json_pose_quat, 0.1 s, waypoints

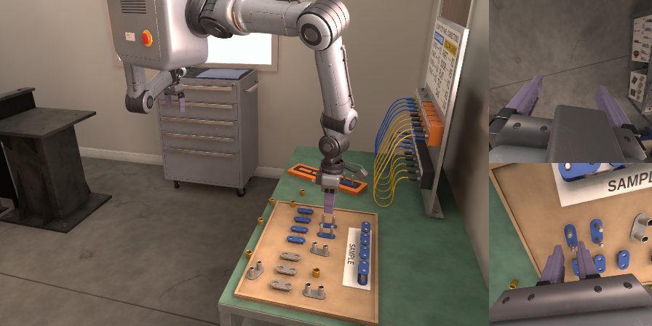R 152 -572 921, 0 0 -100, -91 -41 0, 24. L 360 450 1007, 0 0 -100, 0 -100 0, 94. Base. Camera -777 -1092 1539, 66 63 -41, 68 -73 -2
{"right": {"position": [0.152, -0.572, 0.921], "rotation": [0.001, -0.840, 0.543, 0.000], "gripper": 0.024}, "left": {"position": [0.360, 0.450, 1.007], "rotation": [0.000, 1.000, 0.000, 0.000], "gripper": 0.094}, "base": [0.000, 0.000, 0.000]}

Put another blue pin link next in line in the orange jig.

{"right": {"position": [0.150, -0.572, 0.918], "rotation": [0.000, -0.842, 0.539, 0.000]}, "left": {"position": [0.360, 0.450, 1.008]}}
